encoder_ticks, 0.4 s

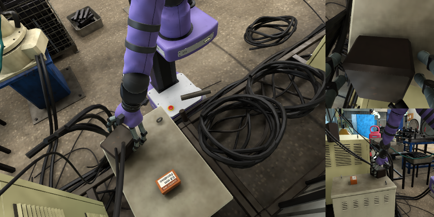R joints 29 40 -23 115 -22 9 -45, 361 -430 55, 0 -43 -90, 93 34 -16, 107, tips 18 -62 147, 18 61 147, -18 61 147, -18 -61 147. Torso joints 469. Camera 720 -399 674, -51 19 -84, 53 84 -13
2373,2505,1786,3359,1796,2150,1537,107,18,-62,147,18,61,147,-18,61,147,-18,-61,147,469

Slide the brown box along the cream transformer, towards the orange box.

2379,2519,1787,3354,1796,2139,1538,104,18,-60,147,18,60,147,-18,61,147,-18,-60,147,469
